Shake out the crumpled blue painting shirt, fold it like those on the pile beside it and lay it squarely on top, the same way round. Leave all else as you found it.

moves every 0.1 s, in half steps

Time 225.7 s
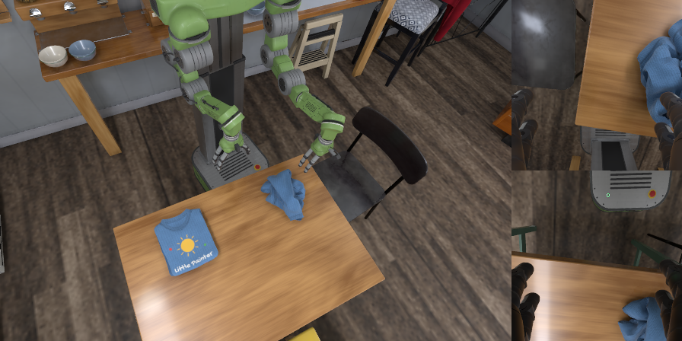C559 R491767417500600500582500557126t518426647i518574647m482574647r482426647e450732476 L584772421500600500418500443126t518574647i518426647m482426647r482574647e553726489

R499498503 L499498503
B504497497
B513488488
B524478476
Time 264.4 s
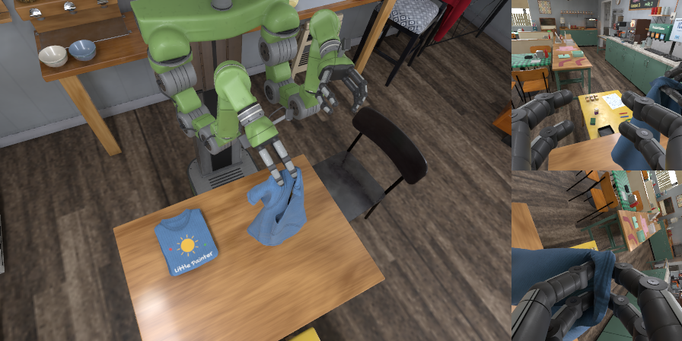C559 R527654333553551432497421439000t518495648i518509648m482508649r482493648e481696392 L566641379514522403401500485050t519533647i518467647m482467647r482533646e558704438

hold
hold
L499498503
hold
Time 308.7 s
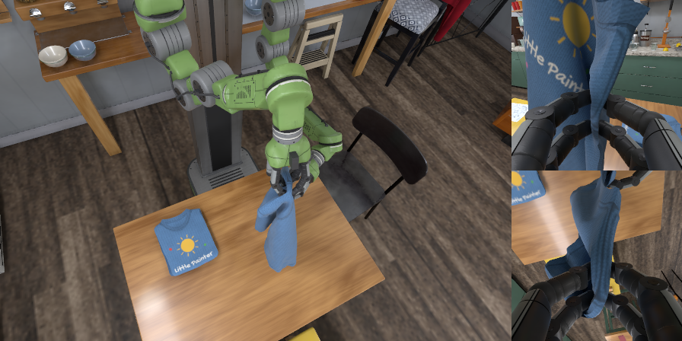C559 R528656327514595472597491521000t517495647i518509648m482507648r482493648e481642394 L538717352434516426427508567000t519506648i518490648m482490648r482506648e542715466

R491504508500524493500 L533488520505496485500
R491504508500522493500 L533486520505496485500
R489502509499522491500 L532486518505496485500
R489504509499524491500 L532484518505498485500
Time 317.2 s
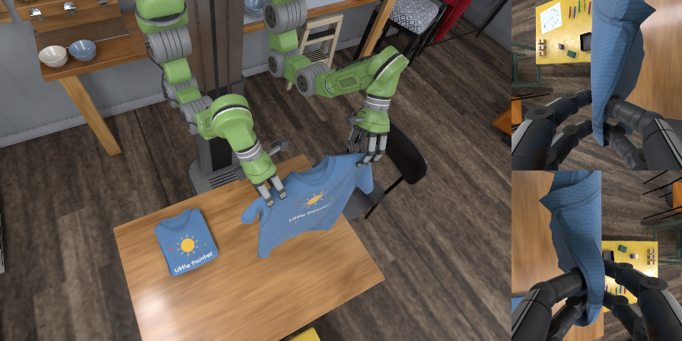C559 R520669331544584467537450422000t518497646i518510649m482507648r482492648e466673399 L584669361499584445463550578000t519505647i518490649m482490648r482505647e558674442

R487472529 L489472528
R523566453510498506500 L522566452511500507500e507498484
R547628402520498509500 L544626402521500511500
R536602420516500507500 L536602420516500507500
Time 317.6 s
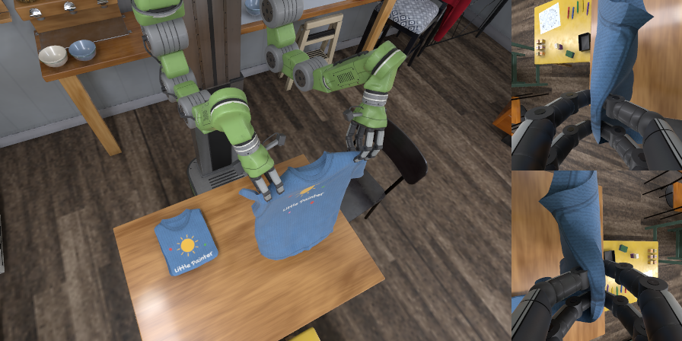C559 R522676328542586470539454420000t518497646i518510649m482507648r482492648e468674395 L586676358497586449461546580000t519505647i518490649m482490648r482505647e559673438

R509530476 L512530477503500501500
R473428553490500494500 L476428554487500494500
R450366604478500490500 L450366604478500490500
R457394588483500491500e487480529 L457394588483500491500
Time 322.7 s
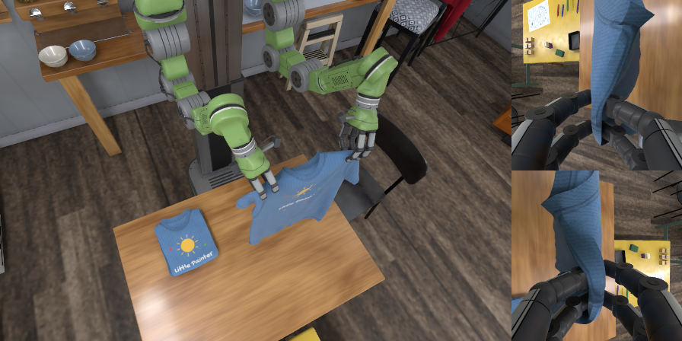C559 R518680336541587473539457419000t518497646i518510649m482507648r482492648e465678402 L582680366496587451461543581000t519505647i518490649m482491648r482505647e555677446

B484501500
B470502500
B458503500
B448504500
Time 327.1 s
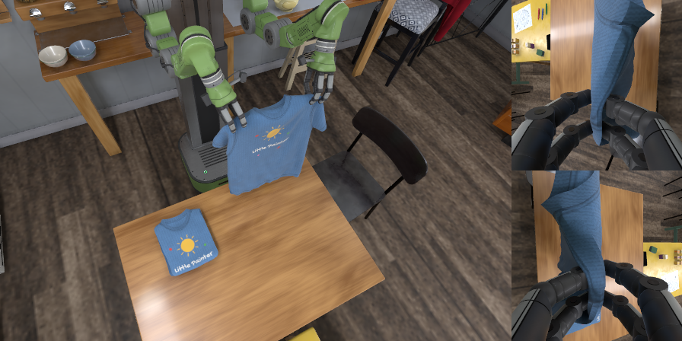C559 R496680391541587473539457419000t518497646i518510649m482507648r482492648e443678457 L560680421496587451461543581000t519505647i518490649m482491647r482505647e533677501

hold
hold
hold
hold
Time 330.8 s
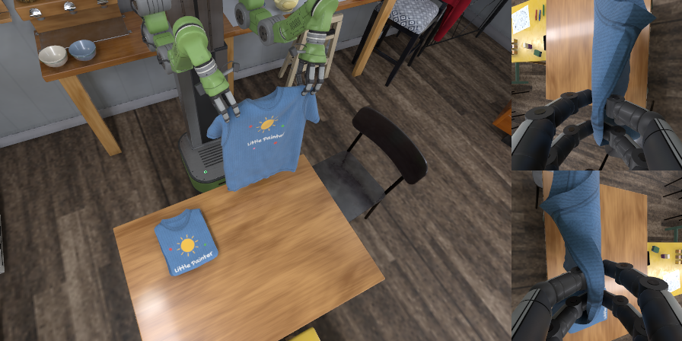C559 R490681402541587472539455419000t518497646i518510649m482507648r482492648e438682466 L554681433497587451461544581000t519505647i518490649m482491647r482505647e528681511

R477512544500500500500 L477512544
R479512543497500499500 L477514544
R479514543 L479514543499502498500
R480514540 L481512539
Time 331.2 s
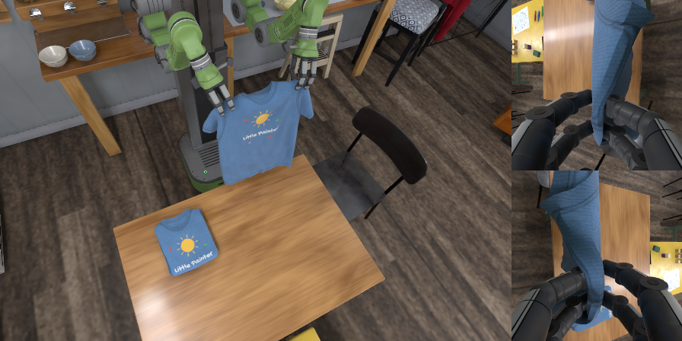C559 R486684411542586470538454420000t518497646i518510649m482507648r482492648e434688474 L550684442497586449462546580000t519505647i518490649m482491647r482505647e524687517

R482514536500500500500 L482514536500500500500
R485514530497500499500 L484516528498500501500
R488518523 L488516523
R491520520503500501500 L491518520
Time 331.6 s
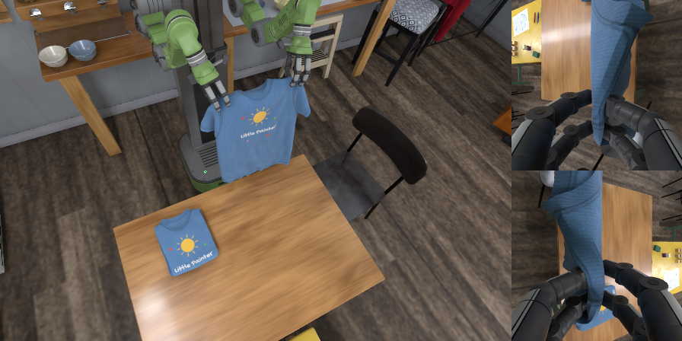C559 R482687417542585469538452421000t518497646i518510649m482507648r482492648e430692480 L547687448497585448462548579000t519505647i518490649m482492647r482505647e521692523

R491522517505500501500 L491522517505500501500
R493526516507500503500 L493526516508500502500
R493530516509500504500 L492532514509500504500
R494534513510500506500 L492534514510500506500
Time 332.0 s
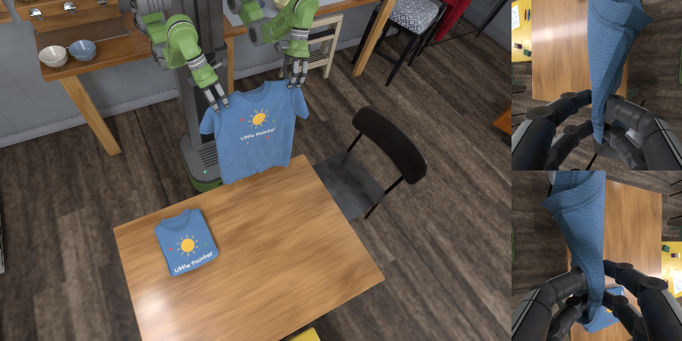C559 R481693421541587473539457419000t518497646i518510649m482507648r482492648e429694483 L545693451496587452461543581000t519505647i518490649m482492647r482505647e518694526

R494536510510500506500 L493536511510500506500
R495538508512500505500 L495536508510500506500
R496538505512500505500 L498536504510500506500
R498538504510500506500 L499538503512500505500
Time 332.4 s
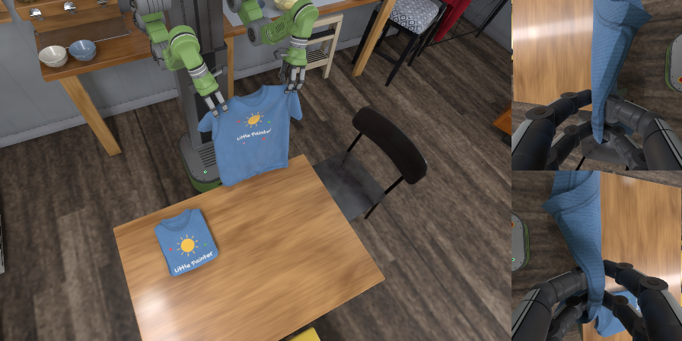C559 R480701422537591481540465415000t518497646i518510649m482507648r482492648e428695485 L544701453492591459459535584000t519505647i518490649m482492646r482504647e517695528

R498538501510500506500 L500540500512500505500m500537475
R500540500510500506500 L500542500512500505500
R499544498513500506500 L500542500510500506500
R501544497513500506500 L502542499510500506500
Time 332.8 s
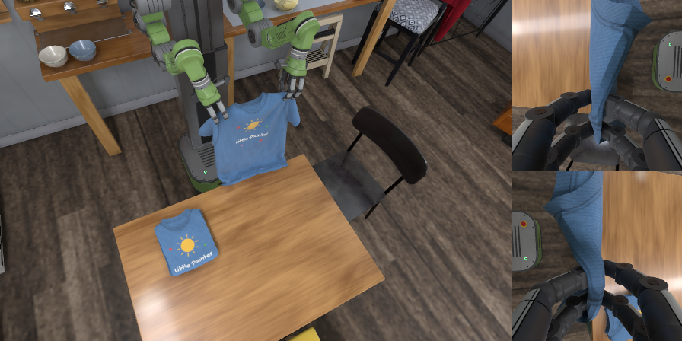C559 R480711422533594489542475413000t518497646i518510649m482507648r482492648e428696484 L544711453488594467458525587000t519505647i518490649m482493646r482504647e518696527

R501540497510500506500 L501540497510500506500
R502534499509500504500 L501536497510500506500
R501530497507500503500 L501528497509500504500
R499516498504500502500 L500516500
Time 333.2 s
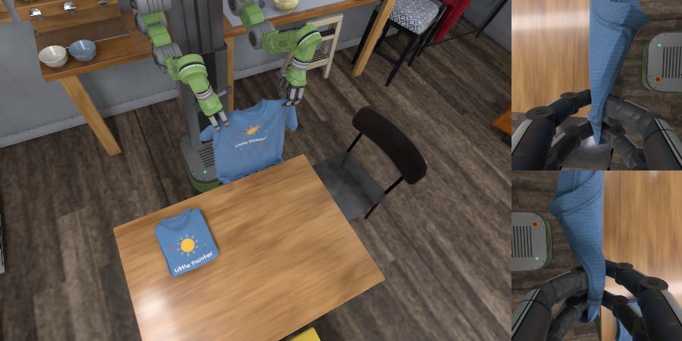C559 R481719421530595496543482411000t518497646i518510649m482507648r482492648e429697482 L545719452485595475457517589000t519505647i518490649m482493646r482504647e519697525

L499504503
hold
hold
hold
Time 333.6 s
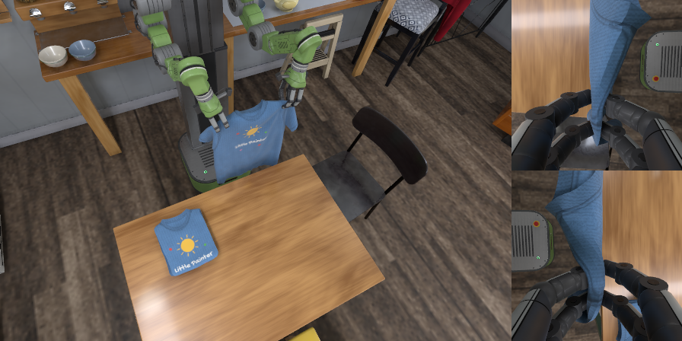C559 R481720421529596496543483411000t518497646i518510649m482507648r482492648e429697482 L545720452485596475457516589000t519505647i518490649m482493646r482504647e519697525

hold
R499498503 L499498503
R497498507 L497496507
R496496509 L495494508
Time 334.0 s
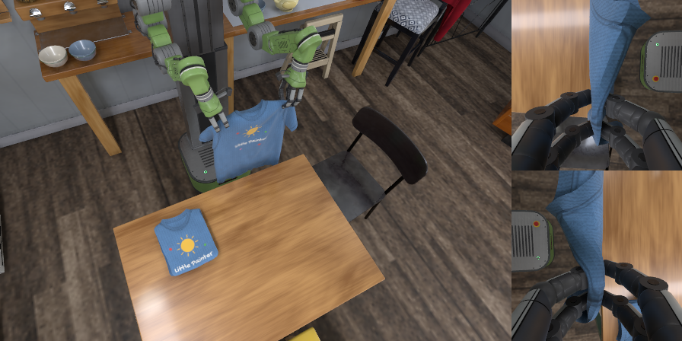C559 R481720422529596496543483411000t518497646i518510649m482507648r482492648e429697483 L545719452485596475457516589000t519505647i518490649m482493646r482504647e519697525

R496496509 L495496508
hold
L499498503
hold
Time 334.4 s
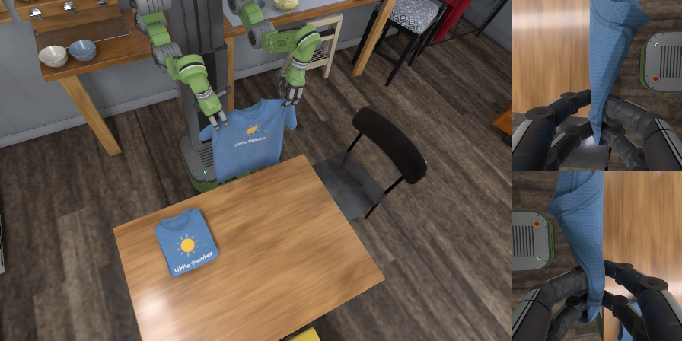C559 R480719423529595496543483411000t518497646i518510649m482507648r482492648e428697483 L544719453485596475457517589000t519505647i518490649m482493646r482504647e518697526

hold
hold
hold
hold
hold
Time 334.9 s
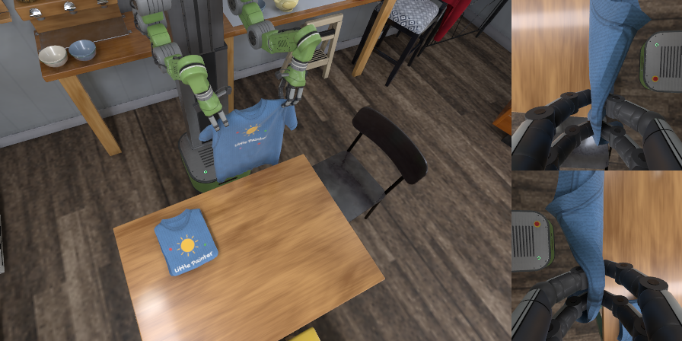C559 R480719423529596496543483411000t518497646i518510649m482507648r482492648e428697483 L544719453485596475457516589000t519505647i518490649m482493646r482504647e518697526

R498504501 L498504501
R498516501e502524496 L498516501e500514500
R498528501e502538496 L499528503e500528500
R498538501e502546496 L499538503e502542499
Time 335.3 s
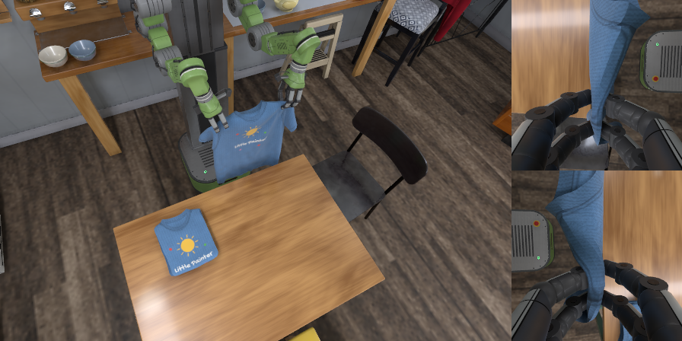C559 R480723422529595496543483411000t518497646i518510649m482507648r482492648e429702483 L544723453485596475457516589000t519505647i518490649m482493646r482504647e518700526

R499546503e502550499 L500544500e502548499
R499556503e500556500 L498556501e500556500
R499558503e498556501 L499560503e498558501
R498554501e498552501 L499554503e498554501
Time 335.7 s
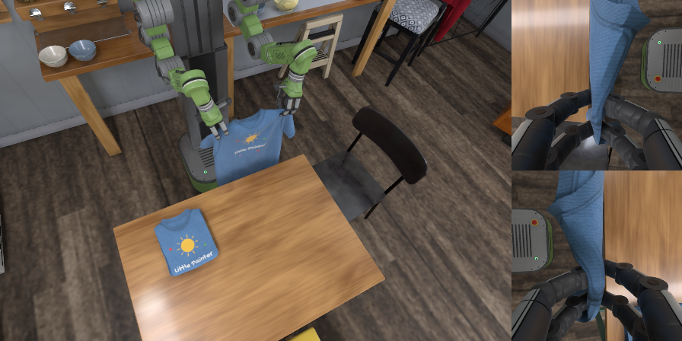C559 R480733423529596496543483411000t518497646i518510649m482507648r482492648e429713483 L544733453485596475457516589000t519505647i518490649m482493646r482504647e518712526

R498546501e500546500 L499546503e500546500
R499540503e500544500 L498540501e500544500
R499540503e502544499 L498540501e500544500
R498544501e500544500 L498544501e500546500
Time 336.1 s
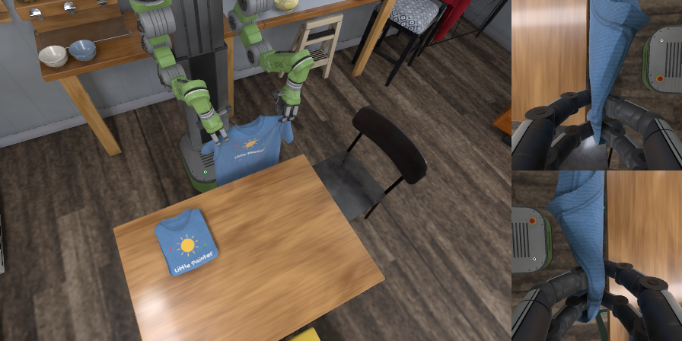C559 R480744423529595496543483411000t518497646i518510649m482507648r482492648e429723483 L544744453485596475457517589000t519505647i518490649m482493646r482504647e518722526

R498544501e500544500 L499544503e500544500
R499542503e500544500 L499542503e500544500
R499540503e502544499 L499540503e500544500
R498542501e502544499 L498542501e500544500
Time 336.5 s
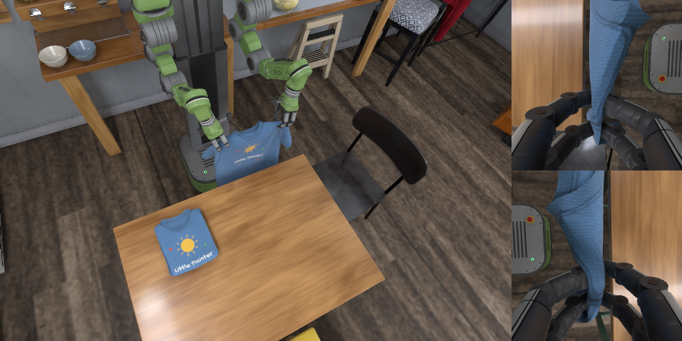C559 R480754423529596496543483411000t518497646i518510649m482507648r482492648e429733483 L544754453485596475457516589000t519505647i518490649m482493646r482504647e518732526

R498542501e500542500 L498542501e500542500
R498540501e500540500 L498540501e500542500
R499532503e502536499 L499532503e502536499
R499522503e502528496 L499522503e501528497
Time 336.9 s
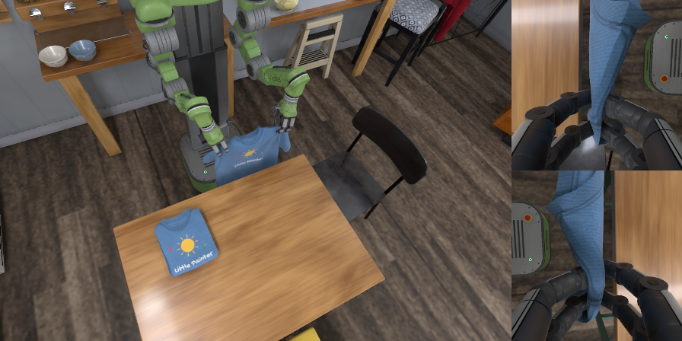C559 R480763423529596496543483411000t518497646i518510649m482507648r482492648e429742483 L544763453485596475457516589000t519505647i518490649m482493646r482504647e518740526

R498510501e502514496 Le501514497
Re500502500
Re500500500 Le500500500
hold
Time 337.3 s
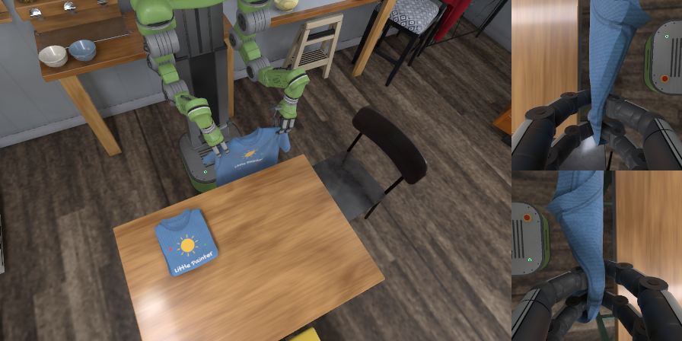C559 R480764423529596496543483411000t518497646i518510649m482507648r482492648e429743483 L544764453485596475457517589000t519505647i518490649m482493646r482504647e518742526

hold
hold
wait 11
B501500500
B507500500
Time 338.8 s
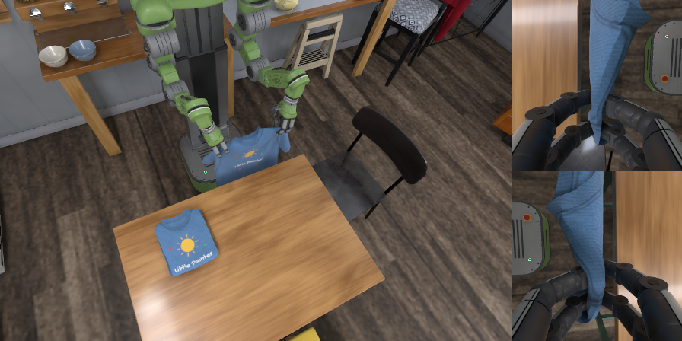C559 R480764422529595496543483411000t518497646i518510649m482507648r482492648e429743483 L544764453485596475457517589000t519505647i518490649m482493646r482504647e518742526

B516500500
B527500500
L503504493 B537500500
B545500500
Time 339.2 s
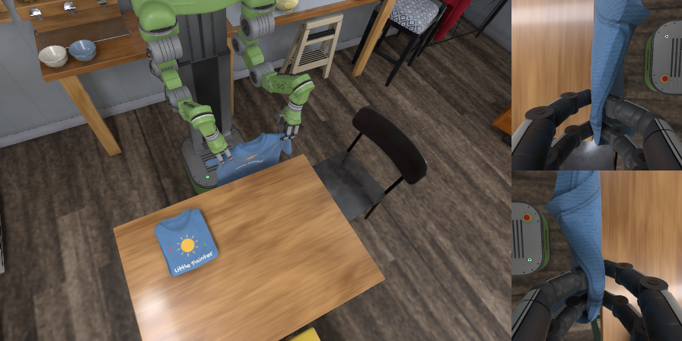C559 R485764411530595496543483411000t518497646i518510649m482507648r482492648e433743473 L550764442485596475457517589000t519505647i518490649m482493646r482504647e523742516

B550500500
B554499500
B556499500
B556500500
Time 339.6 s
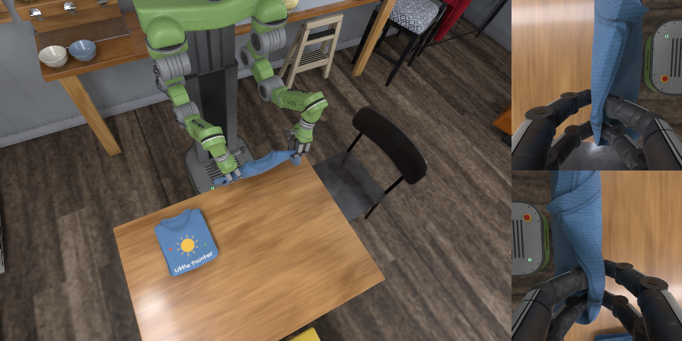C559 R496764389529596496543483411000t518497646i518510649m482507648r482492648e443743452 L560764420485596475457516589000t519505647i518490649m482493646r482504647e533742495

B554500500
B550500500
B544500500
B535500500
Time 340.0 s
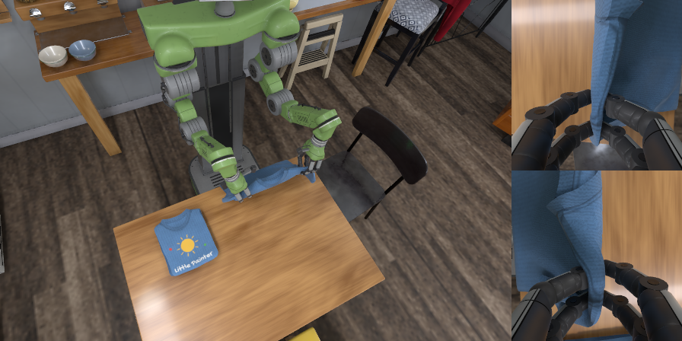C559 R505765370529596497543484411000t518497646i518510649m482507648r482492648e452743433 L569764401485596475457516589000t519505647i518490649m482493646r482504647e542742476

B526500500
B516500500
hold
hold
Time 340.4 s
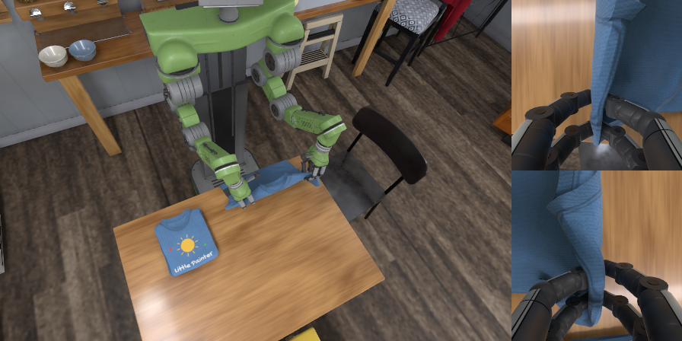C559 R507764366529596496543484411000t518497646i518510649m482507648r482492648e456743426 L571764396485596475457516589000t519505647i518490649m482493646r482504647e545742469

B500500500
hold
hold
hold
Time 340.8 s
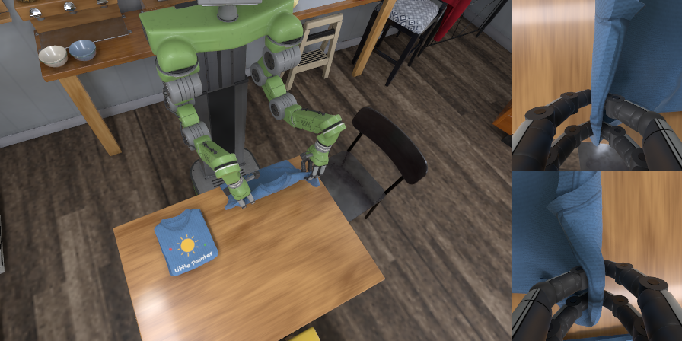C559 R507764365529596496543483411000t518497646i518510649m482507648r482492648e456743426 L571764396485596475457516589000t519505647i518490649m482493646r482504647e545742469

hold
hold
hold
hold
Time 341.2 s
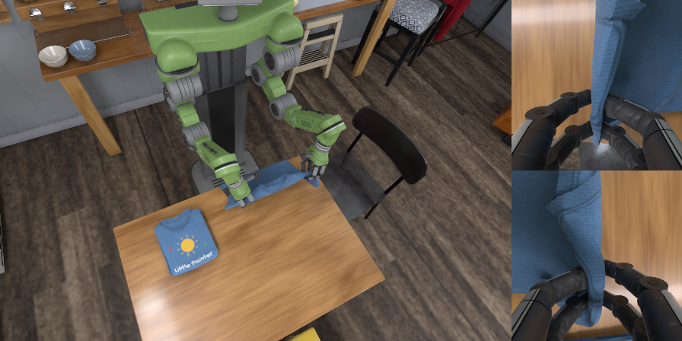C559 R507764366529596496543483411000t518497646i518510649m482507648r482492648e456743426 L571764396485596475457517589000t519505647i518490649m482493646r482504647e545742469

hold
hold
hold
hold
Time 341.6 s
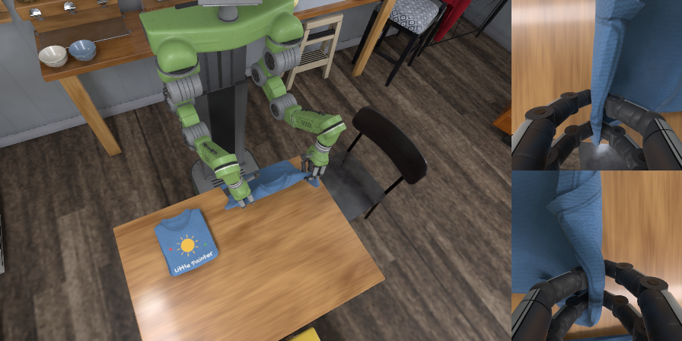C559 R507764365529596496543483411000t518497646i518510649m482507648r482492648e456743426 L571764396485596475457516589000t519505647i518490649m482493646r482504647e545742469

hold
hold
hold
hold
hold
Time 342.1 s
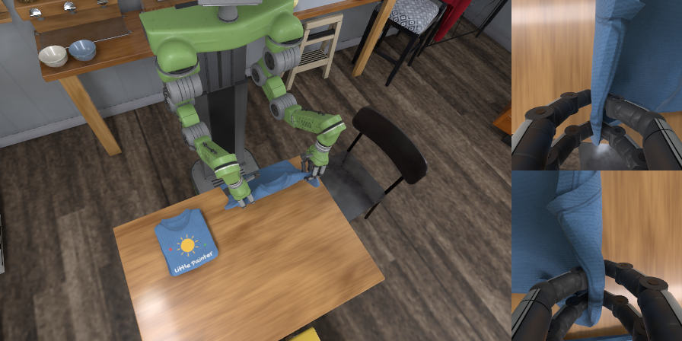C559 R507764366529596496543483411000t518497646i518510649m482507648r482492648e456743426 L571764396485596475457516589000t519505647i518490649m482493646r482504647e545742469

hold
hold
hold
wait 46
R501502495501500502500 L501502495503500501500
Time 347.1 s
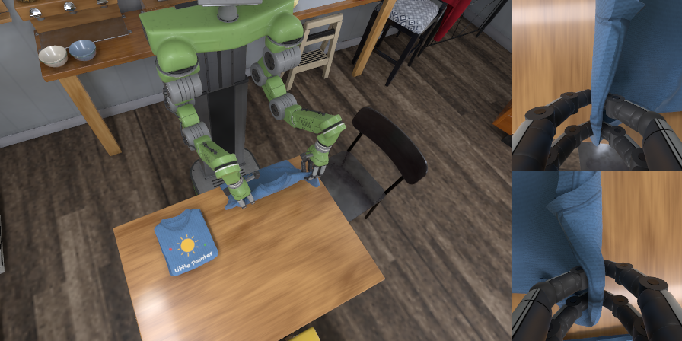C559 R507764365529596496543484411000t518497646i518510649m482507648r482492648e456743426 L571764396485596475457516589000t519505647i518490649m482493646r482504647e545742469

R506504487505500504500 L505504488504500500500
R508508482506500506500 L508508482507500500500
R508510479504500507500e514482477 L510510478509500499500
R510510478505500509500 L509510476509500499500
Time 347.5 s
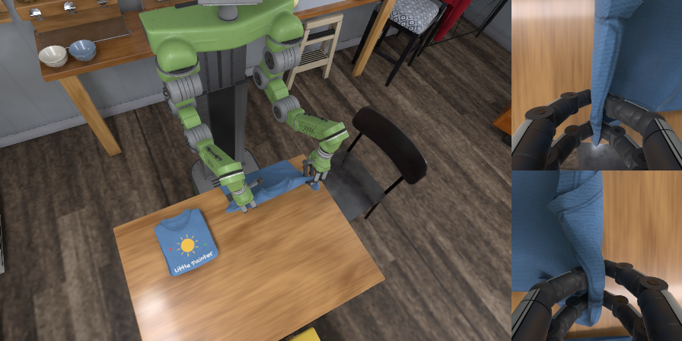C559 R509766361524597501543490411000t518497646i518510649m482507648r482492648e458741421 L573766392484597481458511590000t519505647i518490649m482493646r482504647e548740464

R511510475507500508500 L511510475510500501500
R512512474507500508500 L511512475512500500500
R513512471507500508500 L511512472512500500500
R512512470508500509500 L512514470512500500500
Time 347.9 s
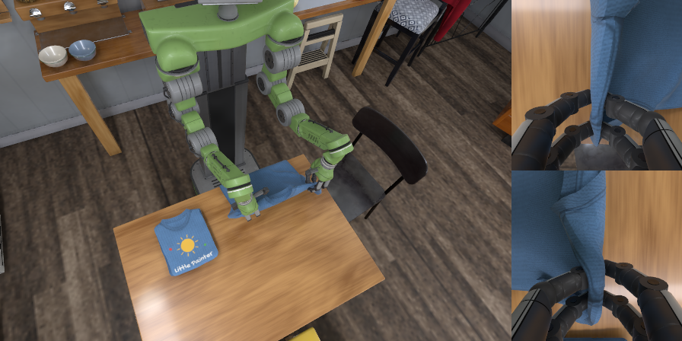C559 R512770355518598507544498410000t518497646i518510649m482507648r482492648e463737414 L576769386483598490458502591000t519505647i518490649m482493646r482504647e551737456

R512514470508500509500 L514514468512500500500
R515514470505500509500 L512514470512500500500
R515514470505500509500 L510512471511500498500
R513512471508500509500 L511512472511500498500
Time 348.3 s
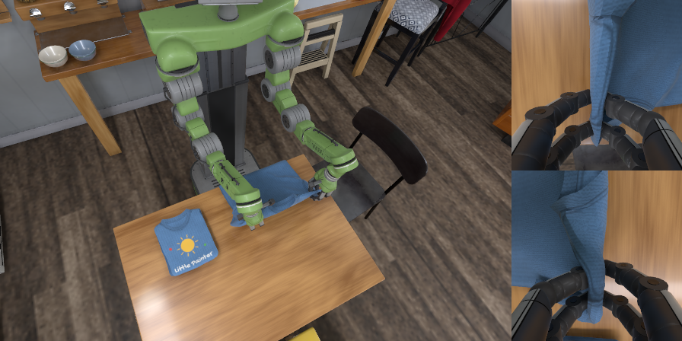C559 R515773348511599513544507410000t518497646i518510649m482507648r482492648e469733405 L579773379483599500458493590000t519505647i518490649m482493646r482504647e555733446

R511512472508500509500 L513512471510500501500
R511512472507500508500 L511512472510500501500
R511510475504500507500 L510512473509500499500
R509510476504500507500 L509512476509500499500
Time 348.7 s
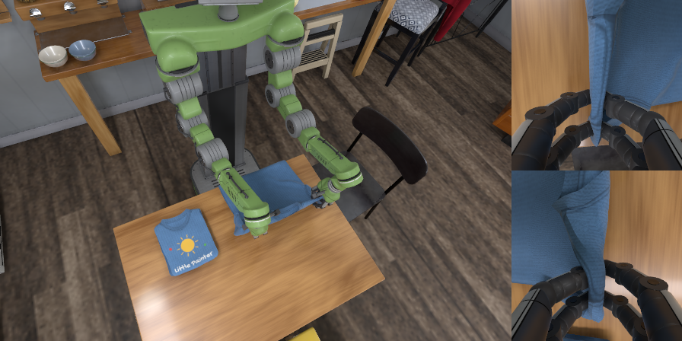C559 R518776342504598519543515411000t518497646i518510649m482507648r482492648e474729396 L582776373483598508458485590000t519505647i518490649m482493646r482504647e559730437

R509510480504500507500 L508510479509500499500
R508508482503502505500 L509506483506500499500
R505504485503502505500 L506504487504500500500
R502502492 L503502493
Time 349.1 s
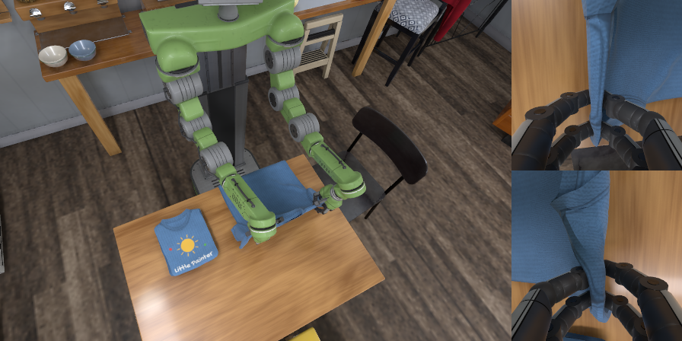C559 R519778338500598522542520411000t518497646i518510649m482507648r482492648e478727390 L583778369482597514458480589000t519505647i518490649m482493646r482504647e561728430

hold
hold
hold
hold
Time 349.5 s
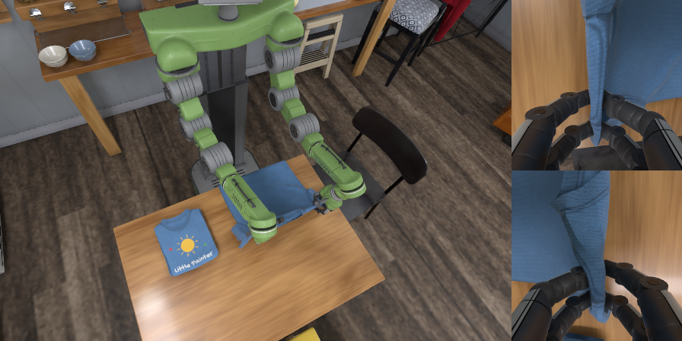C559 R519778338500598522542520411000t518497646i518510649m482507648r482492648e479727390 L583778369482598513458481589000t519505647i518490649m482493646r482504647e562728430

R499498503
hold
hold
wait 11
R499502498 L499502498
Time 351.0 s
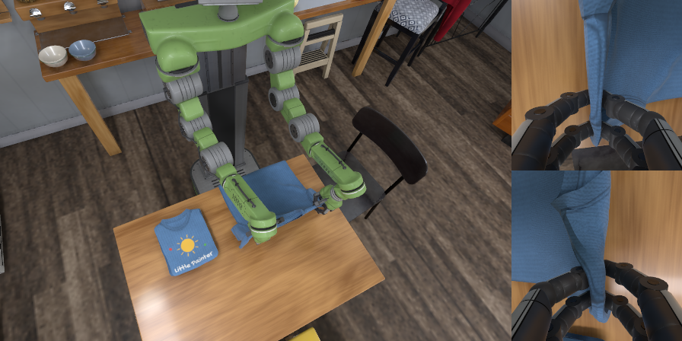C559 R519778338500598522542520411000t518497646i518510649m482507648r482492648e479727390 L583778369482598513458481589000t519505647i518490649m482493646r482504647e562728430

R501508495 L501508495501500497500
R504512491497498499500 L504510491
R505514488e507502491 L506514490498500497500e504504491
R506514487496500500500e508498490 L506514487e504500491
